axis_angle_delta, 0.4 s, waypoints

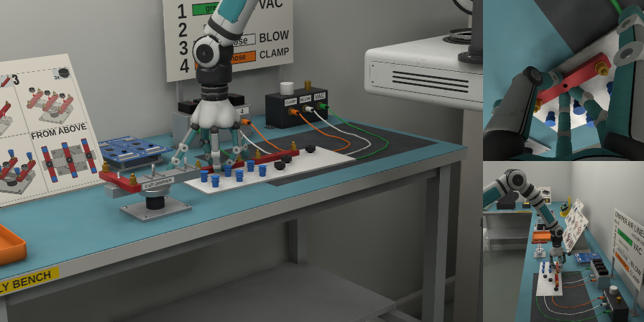R 581 204 901, 0 0 -100, -99 14 0, 16, tips 0 -16 146, 97 -32 141, 8 14 145, -8 14 145, -99 -32 140. Camera -722 1301 1399, 71 -64 -28, -67 -74 -3

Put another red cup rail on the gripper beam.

position: -0.3 0.7 4.7; rotation: -0.01 0.01 -1.00 3.2; gripper: 0.0; thumb: 0.0 2.0 -1.2; index: -0.1 0.1 0.1; middle: -0.6 -1.6 -0.9; ring: 0.6 -1.5 -0.9; little: 0.0 0.0 -0.1
